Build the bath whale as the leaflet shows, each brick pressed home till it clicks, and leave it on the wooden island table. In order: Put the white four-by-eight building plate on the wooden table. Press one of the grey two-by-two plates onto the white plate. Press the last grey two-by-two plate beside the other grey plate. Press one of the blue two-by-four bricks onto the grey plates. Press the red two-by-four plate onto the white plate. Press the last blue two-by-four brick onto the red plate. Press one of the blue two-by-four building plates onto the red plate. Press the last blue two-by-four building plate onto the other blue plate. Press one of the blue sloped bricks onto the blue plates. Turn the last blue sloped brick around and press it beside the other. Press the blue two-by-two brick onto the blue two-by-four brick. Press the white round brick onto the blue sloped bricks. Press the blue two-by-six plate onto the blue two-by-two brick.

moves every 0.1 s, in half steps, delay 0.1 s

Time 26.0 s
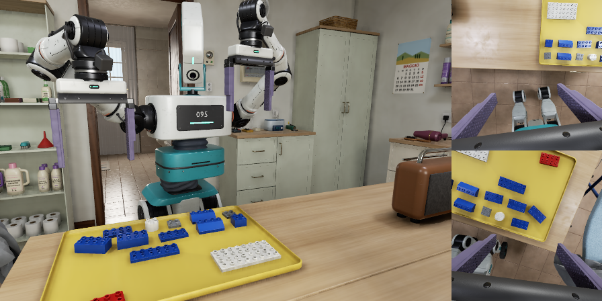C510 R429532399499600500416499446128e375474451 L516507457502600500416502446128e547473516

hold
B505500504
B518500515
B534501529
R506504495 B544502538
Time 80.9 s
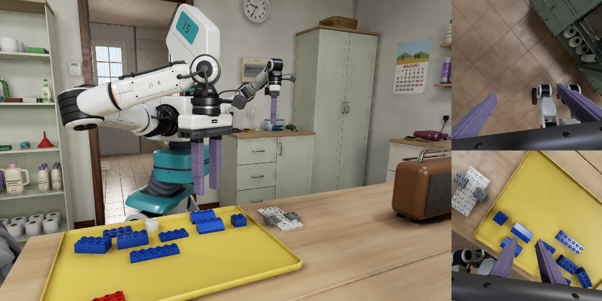C510 R489550404499600500437499423040e416503410 L555526588501600501483501401128e526489650

R498500501500500500504e491436523
R478498493500494500500e475450526
R449498480499484498500e451476529
R433498474500480497500
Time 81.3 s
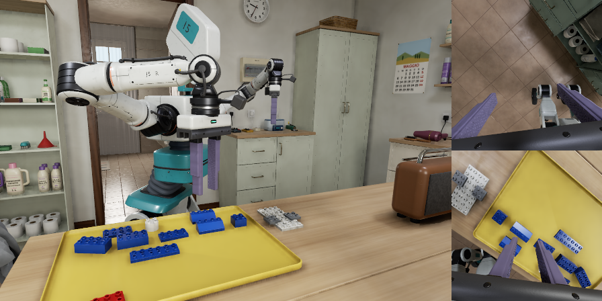C510 R488550404499600500437499422040e412489415 L555526588501600501483501401128e526489650

R428498472500480500500
R430498473500478503500
R428500475500478503500
R425502474500480503500
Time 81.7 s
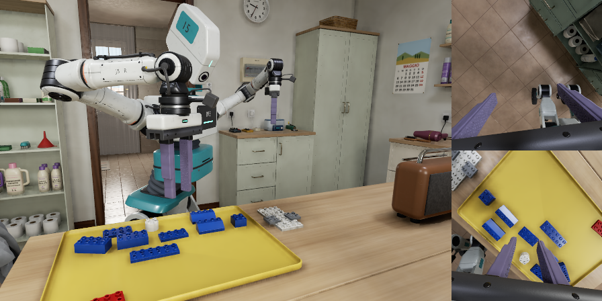C510 R472549398500600500452500413044e400487423 L555526588501600501483501401128e526489650

R424504473498480501500
R426502472498478501500
R427498473500478503500
R427498473500480503500
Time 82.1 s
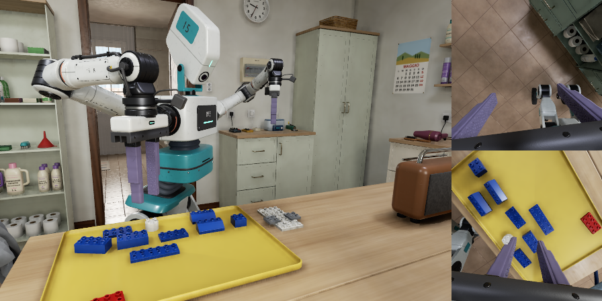C510 R455550392500600499467499406044e390487431 L555526588501600501483501401128e526489650

R428500475500480500505
R430506476500478500500
R432516476498478501500
R449534483500480503500
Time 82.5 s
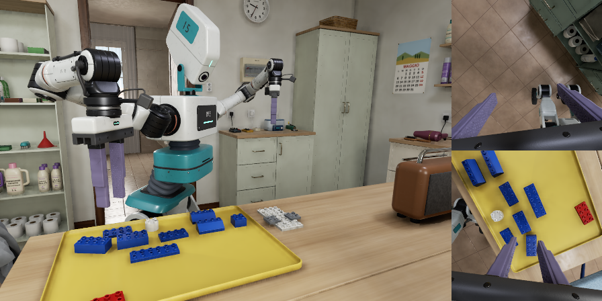C510 R441550387501600500480500402044e383488437 L555526588501600501483501401128e526489650

R471552491500482503500
R488554495498486501497
R496548498
R500536500
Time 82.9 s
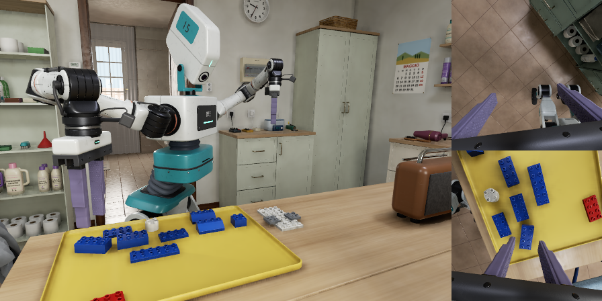C510 R431560384500600500496500400049e380491439 L555526588501600501483501401128e526489650

R500526500
R500516500500500500500
hold
hold
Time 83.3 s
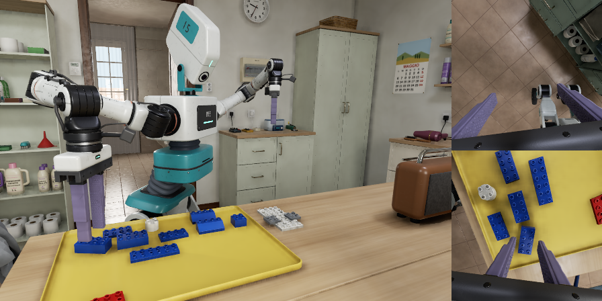C510 R431567384499600499497499400046e380492439 L555526588501600501483501401128e526489650

hold
R500502500
R500506500
R500510500
R501510502
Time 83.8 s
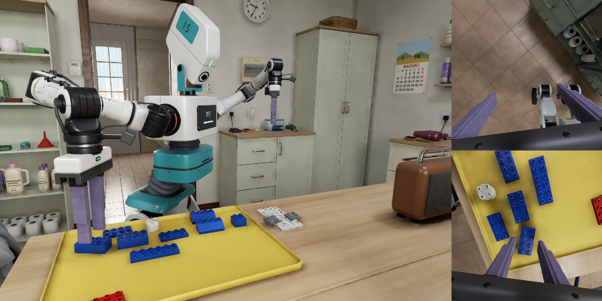C510 R431568384500600499497499400046e380493438 L555526588501600501483501401128e526489650

R501508502
R498508501
R500510500
R502508499
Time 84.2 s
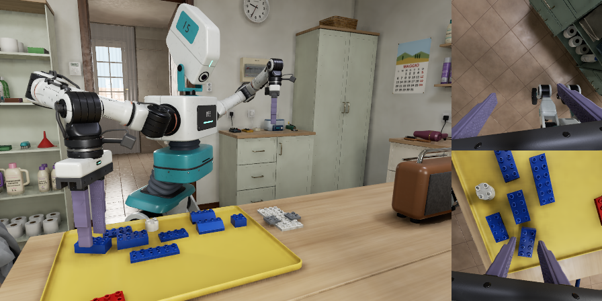C510 R431570384499600499497499400046e380493438 L555526588501600501483501401128e526489650

R502508499
R500508500
R500508500
R500506500
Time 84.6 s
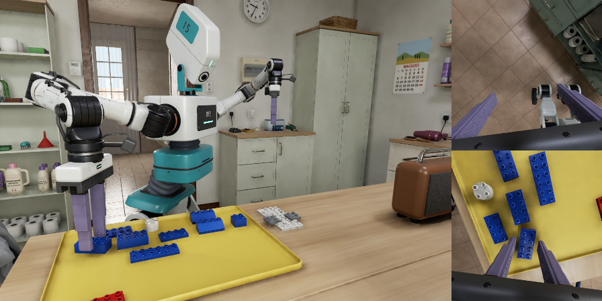C510 R431572384499600499497499400046e380493438 L555526588501600501483501401128e526489650

R500504500
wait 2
R500500500500500500460
R500500500500500500460
R500500500500500500460
hold
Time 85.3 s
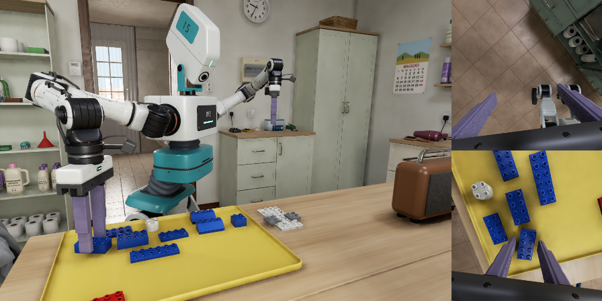C510 R431572384499600499497499400046e380493438 L555526588501600501483501401128e526489650

R500500500500500500460
R500500500500500500490
R500500500500500500490
R500498500500500500490
hold
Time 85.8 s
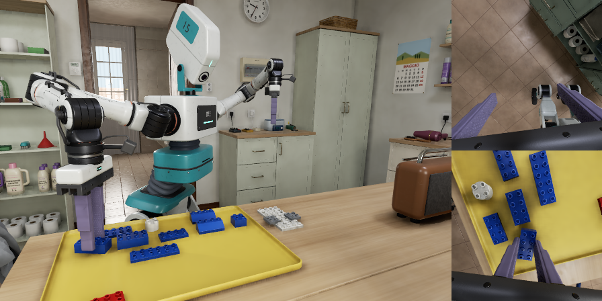C510 R431572384499600499497499400031e380493438 L555526588501600501483501401128e526489650

R500500500
hold
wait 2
R500486500
R500472500
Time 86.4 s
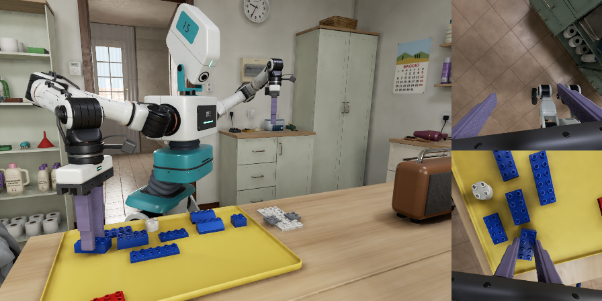C510 R431572384499600499497499400031e380493438 L555526588501600501483501401128e526489650

R500458500
R504446502500502500500
R519448507500510500500
R539458514500518500500
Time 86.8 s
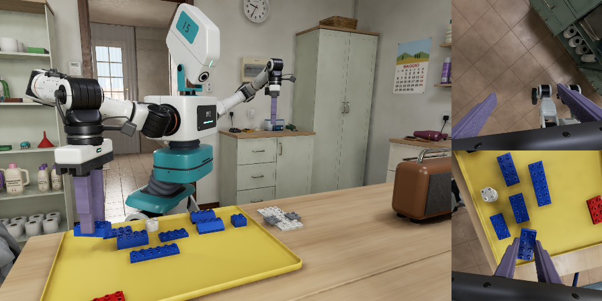C510 R432562384500600499495499400031e380492439 L555526588501600501483501401128e526489650

R558478521500520500500
R569496525502520499500
R572500525502520499500
R570498524500520500500
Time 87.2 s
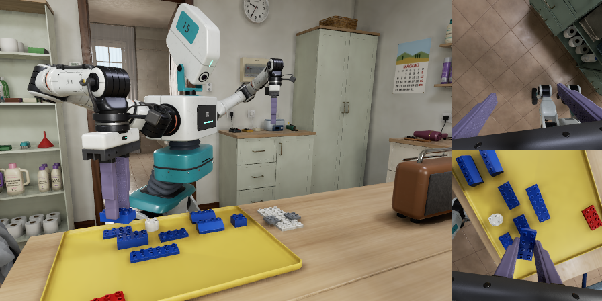C510 R445558389499600499480499402031e384489435 L555526588501600501483501401128e526489650

R571498521500520500500
R571500521502522499500
R572500520502522499500
R574500521499520498500
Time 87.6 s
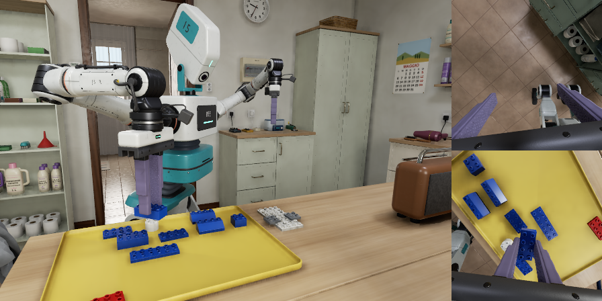C510 R461557394499600500464499407031e392490427 L555526588501600501483501401128e526489650

R571500521499520498500
R569498520502522499500
R572498520502522499500
R572500520500520500500
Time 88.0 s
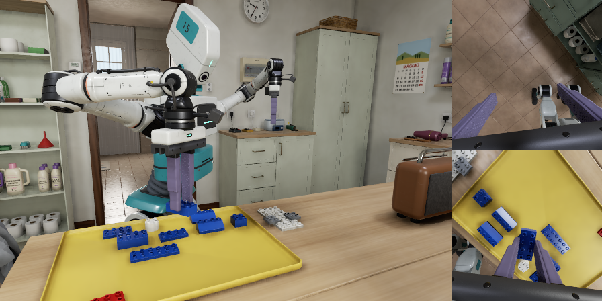C510 R477557398499600500449499414031e403495418 L555526588501600501483501401128e526489650

R564500519499518498500
R554500517499516498500
R547500515502514499500e576618472
R537504513502512499500e561570485
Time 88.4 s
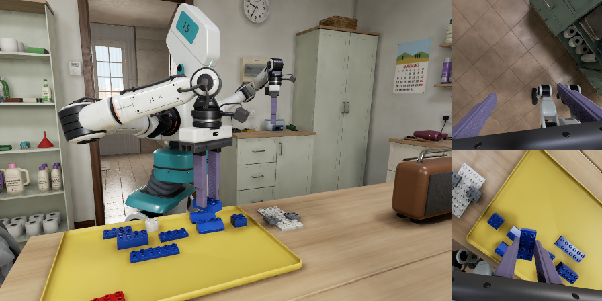C510 R491557402500600500438499422031e417512409 L555526588501600501483501401128e526489650

R533500511498510501500e540522492
R530498511498508501500e534506494
R532500510500508500500e533502495
R543502513502512499500e539502496
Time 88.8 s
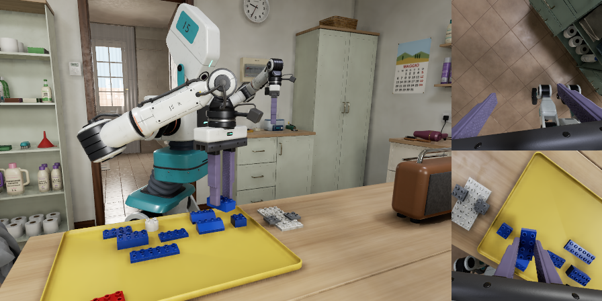C510 R498557405499600500432499427031e429522406 L555526588501600501483501401128e526489650

R560500517500518497500e556500497
R572500523499520498500e568500500
R576502524500520500500e574498503
R573502524500520500500e571492505
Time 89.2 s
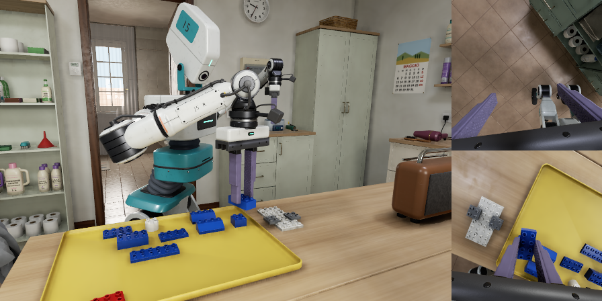C510 R512557409499600500423499437031e441522406 L555526588501600501483501401128e526489650

R572500523499522498500e562484508
R572500523500522497500e559478510
R572500523500520497500e559476513
R568508521499518498500e551476514 Le497498500
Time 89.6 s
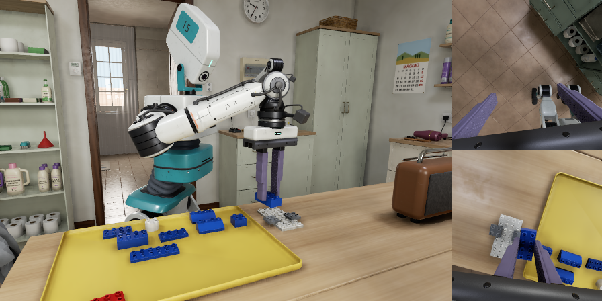C510 R528557414499600500413499451031e457519408 L555526588501600501483501401128e526489650

R558520519499518498500e541482515
R539528512500514497500
R517536504500508497500
R503538500
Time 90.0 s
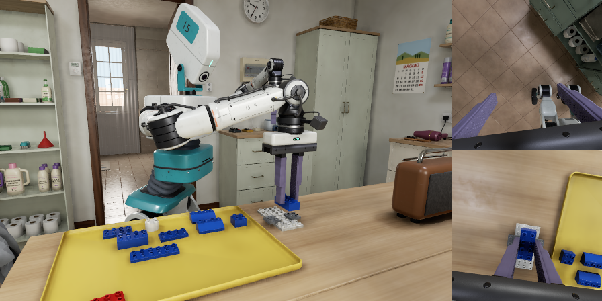C510 R539562417499600500408499461031e466516411 L555526588501600501483501401128e526489650

R499530498
R499516498
R498506501
hold
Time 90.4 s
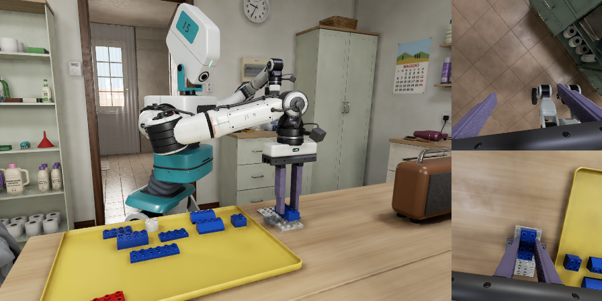C510 R539567417500600500408500462031e465518410 L555526588501600501483501401128e526489650

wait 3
R500502500
R500506500501500502500
R499508498
R500506500
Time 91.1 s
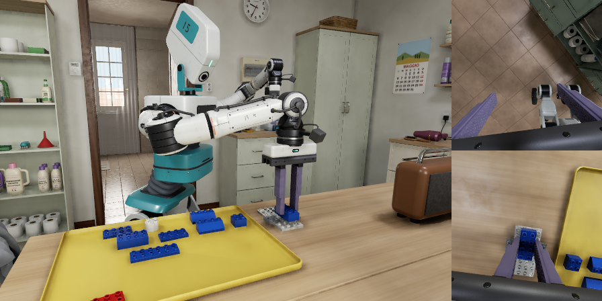C510 R539568417499600500408500462031e465519411 L555526588501600501483501401128e526489650

R500506500
hold
R500502500
R498502501
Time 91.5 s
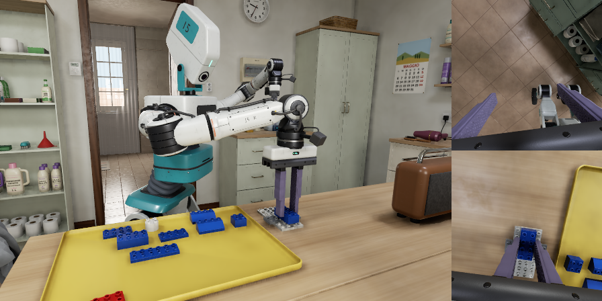C510 R539569417499600501408499462031e465519411 L555526588501600501483501401128e526489650

hold
R500500500
hold
hold
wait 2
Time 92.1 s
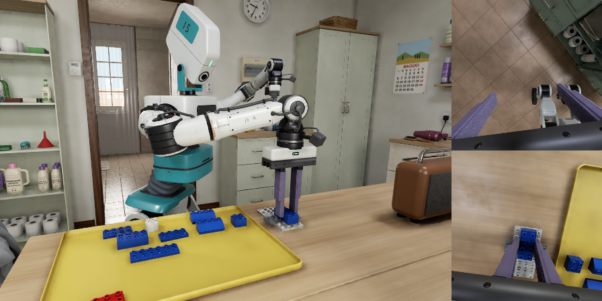C510 R539570417499600501408499462031e465519410 L555526588501600501483501401128e526489650

R500500500500502500500
R501502502
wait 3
R498502501
hold
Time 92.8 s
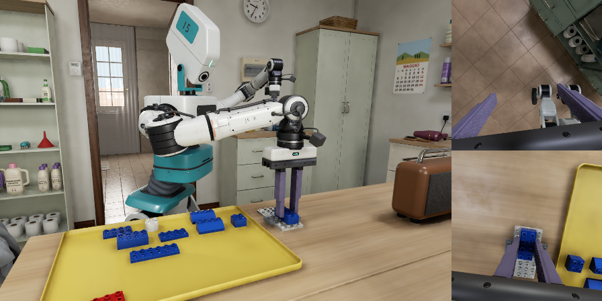C510 R539570417499600501407499463031e465519411 L555526588501600501483501401128e526489650

R499502498
R500502497
R502502499
R501502502
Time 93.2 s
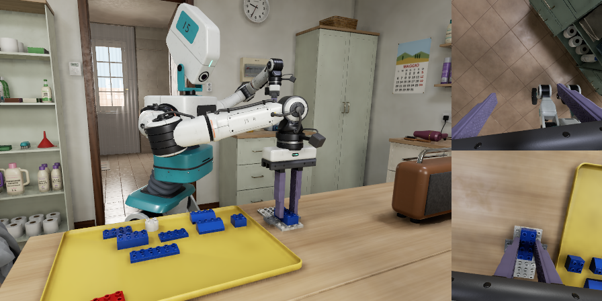C510 R539570417499600501407499463031e465519410 L555526588501600501483501401128e526489650

hold
R500502500
R500502500
R500502500
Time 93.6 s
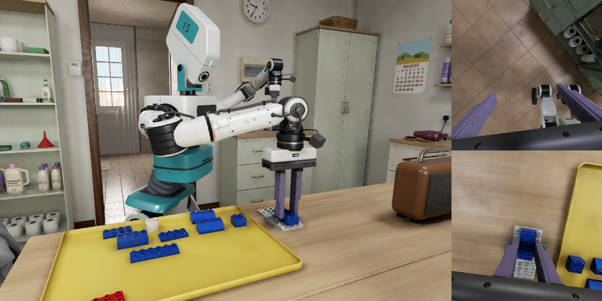C510 R539571417499600501407499463031e465520411 L555526588501600501483501401128e526489650

R500502500
R500504500
hold
R500500500
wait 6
R500502500
hold
R500504500
R500506500
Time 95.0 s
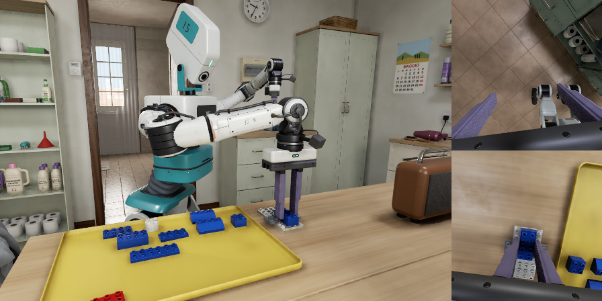C510 R539571417499600500407500463031e465520410 L555526588501600501483501401128e526489650

hold
R500508500
hold
R500510500
hold
R500512500
R500514500
hold
R500516500
hold
R500518500
hold
R500520500
hold
R497522500
hold
R499524498
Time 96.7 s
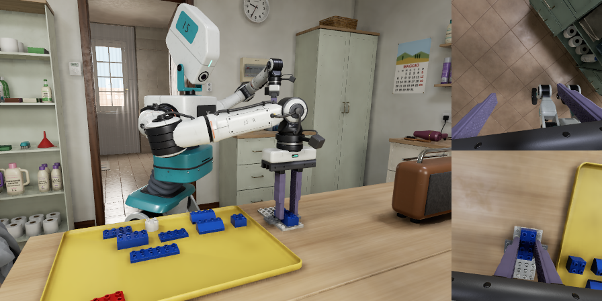C510 R539571417500600500407500463031e465520410 L555526588501600501483501401128e526489650

hold
R499526498
R499528498
hold
R502504499500500500500
R500504500501500502500
hold
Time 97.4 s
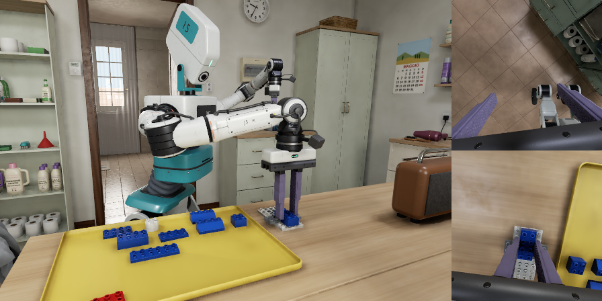C510 R539571417500600500407500463031e465520410 L555526588501600501483501401128e526489650

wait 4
R496508501500500503500
R496514501
R496520501
R497526500
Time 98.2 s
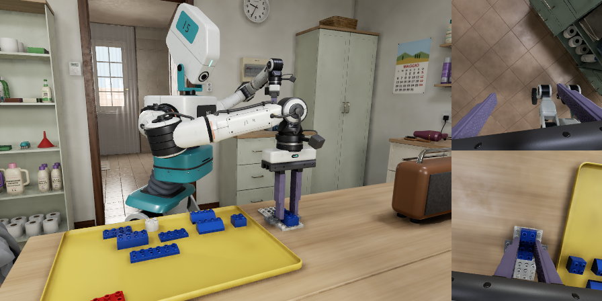C510 R539571417500600500407500463031e465520410 L555526588501600501483501401128e526489650

R497532500
R497536500
R496534501
R496534501
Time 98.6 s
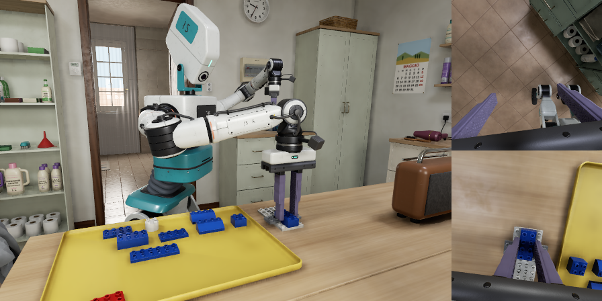C510 R539572417500600500407500463031e465521410 L555526588501600501483501401128e526489650

R496538501
hold
R496540501
hold
R496540501
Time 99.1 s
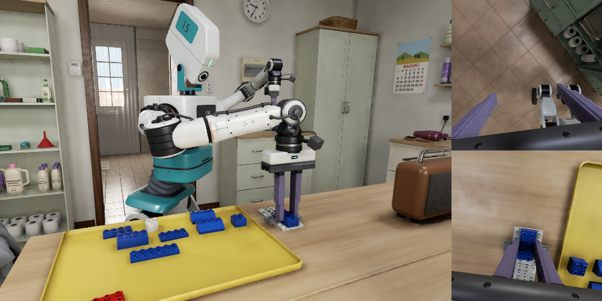C510 R539572417501600499407500463031e465521410 L555526588501600501483501401128e526489650

hold
hold
hold
R496542501
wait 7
R496534501
R496528501
R496524501
R496520501
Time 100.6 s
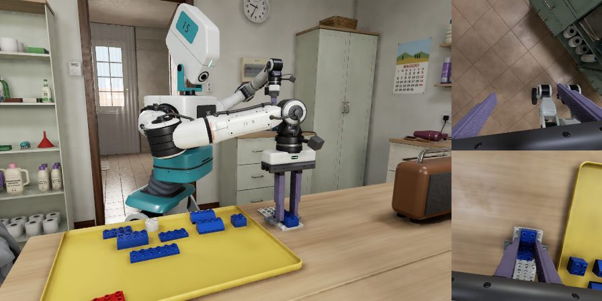C510 R539572417500600499407500463031e465521410 L555526588501600501483501401128e526489650

R496516501
hold
R496514501
hold
hold
R496510501
R497506500503500503514
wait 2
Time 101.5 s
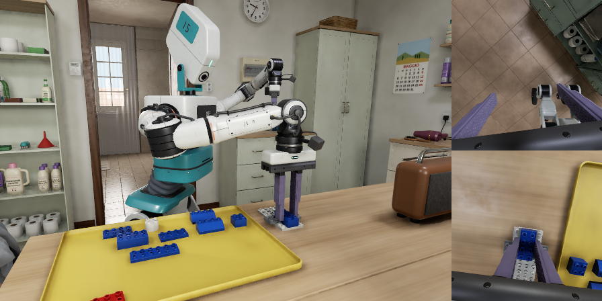C510 R539572417500600500407500463031e465521410 L555526588501600501483501401128e526489650

hold
hold
hold
R497492500
R497478500
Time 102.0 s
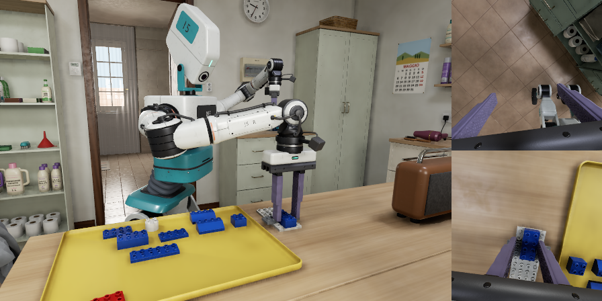C510 R539572417499600500407499463044e465521410 L555526588501600501483501401128e526489650

R496458498
R492446497500500500504
R479448484500498500500
R465456472500498500503
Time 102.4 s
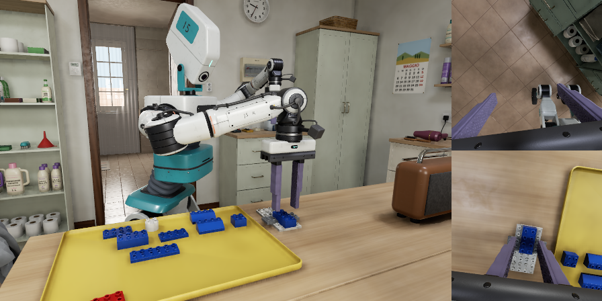C510 R537564417499600501407499463045e465518410 L555526588501600501483501401128e526489650

R453474461500498500500
R448492452500498500500
R444502447500496500500
R443502449500496500503
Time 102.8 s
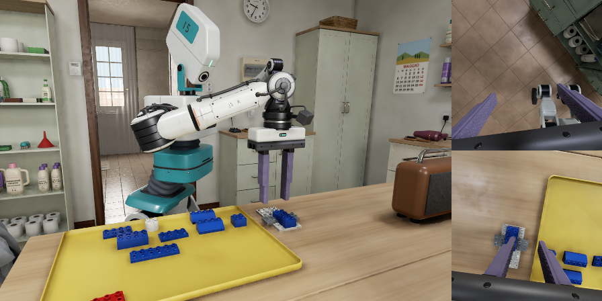C510 R529558410499600500408500461048e456516408 L555526588501600501483501401128e526489650

R444500450
R446498452498498501505
R444498450
R446500449500498500507
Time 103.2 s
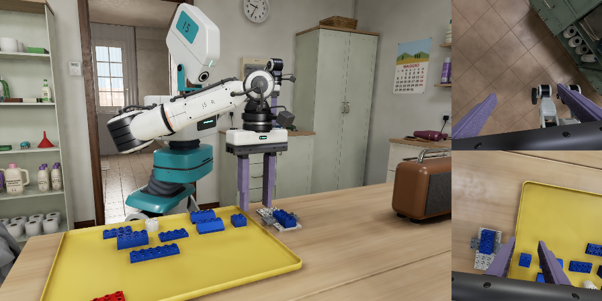C510 R515558397500600500409500459048e444516406 L555526588501600501483501401128e526489650

R447502448500498500500
R447502451498498501500
R444502450498498501500
R443502452501498502503
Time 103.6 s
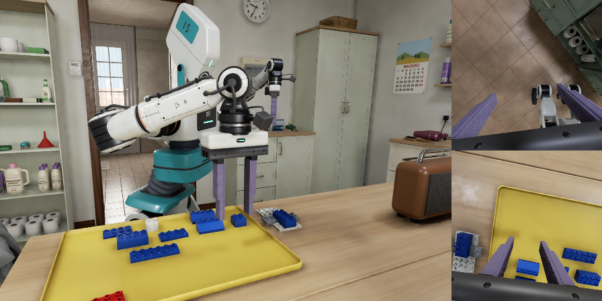C510 R503558386500600500409500457055e434516406 L555526588501600501483501401128e526489650

R441500453501496502500
R443498452
R444498450497498500500
R444500450497498500504
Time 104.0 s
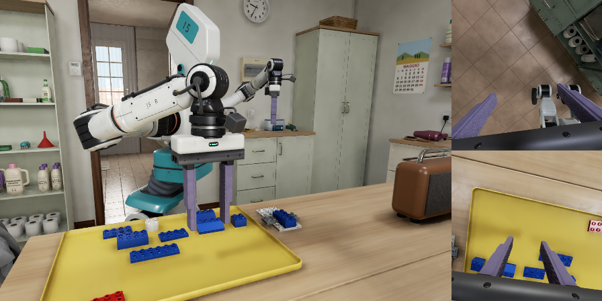C510 R490558375499600501410500456058e426516407 L555526588501600501483501401128e526489650

R444500453500498500500
R444502453
R443502452498498501500
R443502452498496501503
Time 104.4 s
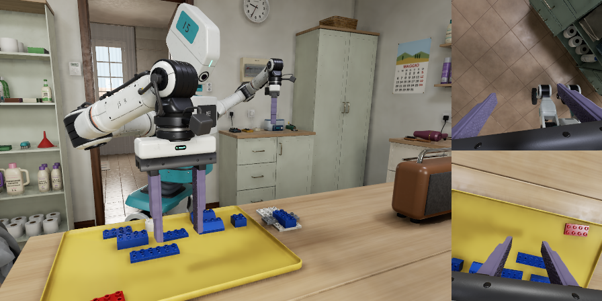C510 R478558364500600501411500454062e420515408 L555526588501600501483501401128e526489650

R444504450
R444504450
R443502449498498501500
R444502450498496501503
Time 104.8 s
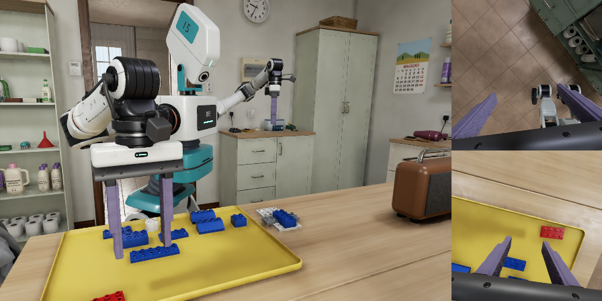C510 R465558353499600501412500452065e418515408 L555526588501600501483501401128e526489650

R452514457
R462526464
R479536481
R496540495
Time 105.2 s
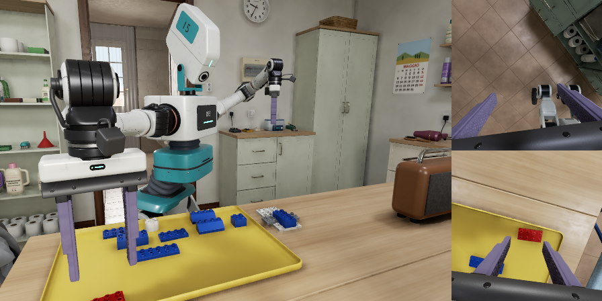C510 R454561344499600501413500451068e420515408 L555526588501600501483501401128e526489650

R503532500
R502520499499498498500
R500510500
R500504500500500500500
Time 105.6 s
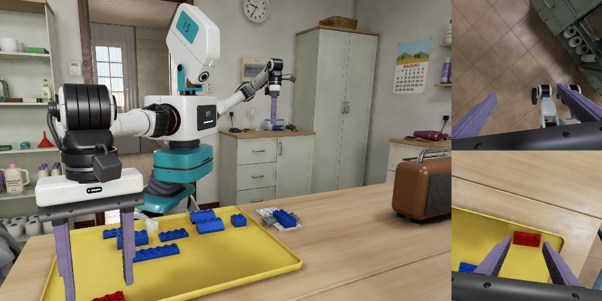C510 R453568343499600500413499450068e417515409 L555526588501600501483501401128e526489650

hold
hold
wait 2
R500502500
R502506499
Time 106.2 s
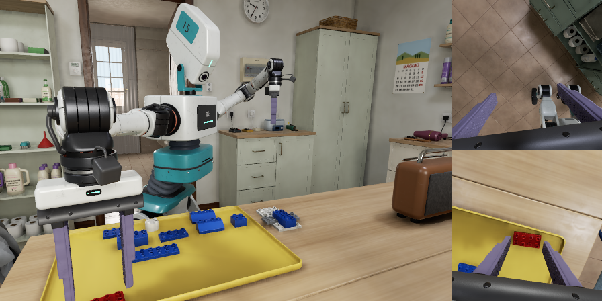C510 R453569343499600500413499450068e417515409 L555526588501600501483501401128e526489650

R502510499
R502510499
R500510500
R500510500
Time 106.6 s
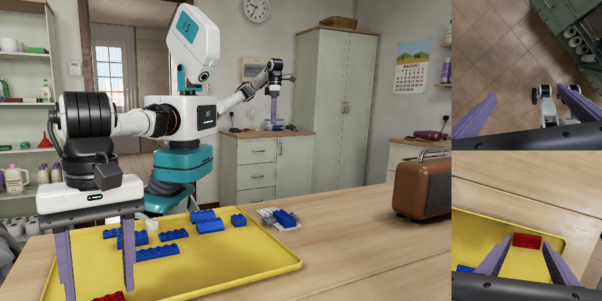C510 R454571343499600500413499450068e418515409 L555526588501600501483501401128e526489650

R500508500
R500508500
R500506500
R502504499
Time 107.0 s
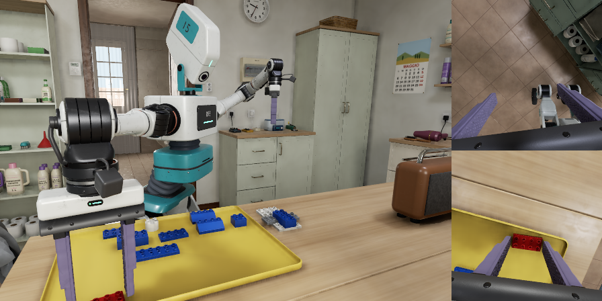C510 R454573343499600500413499450068e417515409 L555526588501600501483501401128e526489650

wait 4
R500500500500500500460
R500500500500500500460
R500500500500500500460
hold
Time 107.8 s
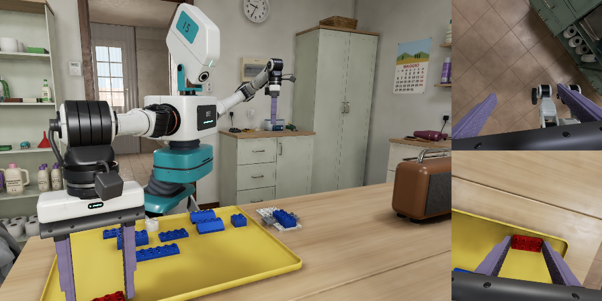C510 R454573343499600500413499450068e417515409 L555526588501600501483501401128e526489650

R500500500500500500460
R500500500500500500490
R500500500500500500490
R500500500500500500490
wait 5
R500488500
R500472500
